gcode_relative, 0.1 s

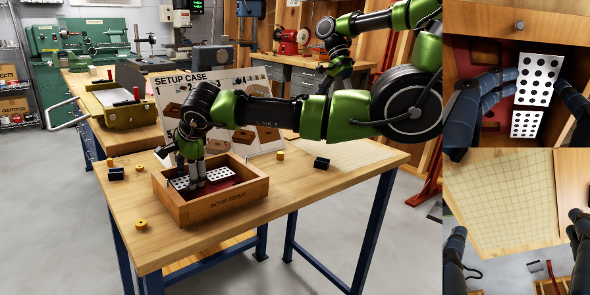R 629 20 161, 0 0 -100, 100 0 0, 126, tips 0 -75 146, 12 74 147, -12 74 147. L 488 564 43, 4 -1 -100, 98 18 3, 45, tips 0 57 144, 12 -5 143, -12 -5 143. Base. Camera -118 721 427, 85 -33 -41, -36 -93 0

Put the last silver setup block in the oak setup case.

T2 G91 G1 X-0.2 Y0.0 Z-1.2 A0.0 B-0.2 C0.0 S30.1
